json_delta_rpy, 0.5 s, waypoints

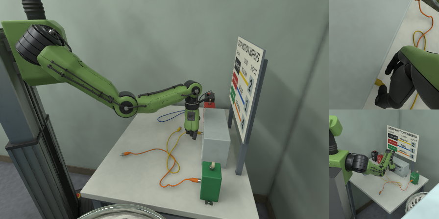R 623 -265 919, 35 37 -86, -52 -69 -51, 15, tips 17 25 106, 17 68 107, 6 43 74, -10 40 66. Base. Camera 237 -893 1406, 30 84 -45, 94 -35 -2

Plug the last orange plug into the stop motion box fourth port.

{"arm": {"position": {"x": -19.4, "y": 1.5, "z": 14.4}, "rotation": {"roll": -0.5, "pitch": 0.2, "yaw": 0.0}, "thumb": {"thumb_x": 0.1, "thumb_y": 0.1, "thumb_z": 0.0}, "index": {"index_x": -0.1, "index_y": -0.1, "index_z": 0.0}, "middle": {"middle_x": 0.0, "middle_y": 0.0, "middle_z": 0.5}, "ring": {"ring_x": 0.0, "ring_y": 0.0, "ring_z": 0.1}}}
